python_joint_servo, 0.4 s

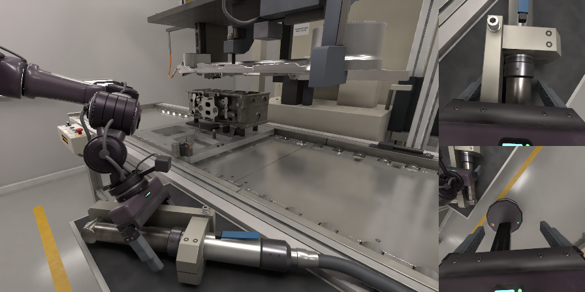R joints 162 35 -117 121 -78 58 168, 341 -133 344, 0 0 -100, 0 -100 0, 110. L joints 69 33 -80 107 -74 -43 140, 518 58 33, 49 -10 -87, -20 -98 0, 99. Torso joints 713. Camera 631 -294 357, -2 94 -33, 100 2 -1
right.servo_j([2.833, 0.603, -2.038, 2.109, -1.367, 1.016, 2.929])
right.gripper.move(0.110)
left.servo_j([1.198, 0.580, -1.389, 1.860, -1.292, -0.744, 2.448])
left.gripper.move(0.099)
torso.move(0.713)

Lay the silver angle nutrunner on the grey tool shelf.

right.servo_j([2.839, 0.600, -2.039, 2.103, -1.373, 1.023, 2.922])
left.servo_j([1.250, 0.594, -1.412, 1.905, -1.324, -0.706, 2.501])
left.gripper.move(0.110)
torso.move(0.711)
